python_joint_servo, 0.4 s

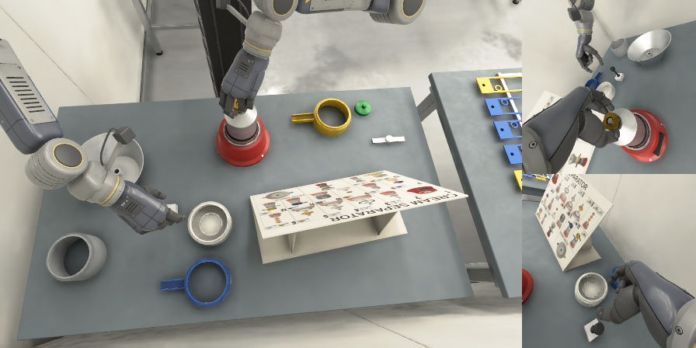R joints 77 69 -112 81 107 -38 -32, 462 -302 172, -13 24 -96, 90 44 -1, 34, tips 15 13 125, 15 81 126, 6 43 74, -10 40 66, -22 39 60. L joints 29 37 -107 116 13 -71 38, 280 -79 216, 0 -1 -100, -60 80 -1, 37, tips 15 -20 125, 24 -73 125, 6 -73 125, -10 -40 66, -22 -39 59. Torso joints 744. Base. Camera 655 -171 791, -30 13 -94, 34 94 2
right.servo_j([1.349, 1.202, -1.953, 1.415, 1.860, -0.660, -0.559])
right.gripper.move(0.034)
right.move_thumb(0.015, 0.013, 0.125)
right.move_index(0.015, 0.081, 0.126)
right.move_middle(0.006, 0.043, 0.074)
right.move_ring(-0.010, 0.040, 0.066)
right.move_little(-0.022, 0.039, 0.060)
left.servo_j([0.506, 0.643, -1.863, 2.025, 0.232, -1.235, 0.671])
left.gripper.move(0.037)
left.move_thumb(0.015, -0.020, 0.125)
left.move_index(0.024, -0.073, 0.125)
left.move_middle(0.006, -0.073, 0.125)
left.move_ring(-0.010, -0.040, 0.066)
left.move_little(-0.022, -0.039, 0.059)
torso.move(0.744)
base.move(0.000, 0.000, 0.000)

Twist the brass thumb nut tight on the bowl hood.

right.servo_j([1.349, 1.202, -1.953, 1.416, 1.860, -0.659, -0.559])
right.move_thumb(0.015, 0.012, 0.125)
right.move_middle(0.006, 0.044, 0.073)
right.move_ring(-0.010, 0.040, 0.067)
right.move_little(-0.021, 0.039, 0.060)
left.servo_j([0.502, 0.651, -1.860, 2.022, 0.250, -1.233, 0.656])
left.gripper.move(0.032)
left.move_thumb(0.015, -0.024, 0.125)
left.move_index(0.024, -0.069, 0.125)
left.move_middle(0.006, -0.069, 0.125)
left.move_little(-0.021, -0.039, 0.059)
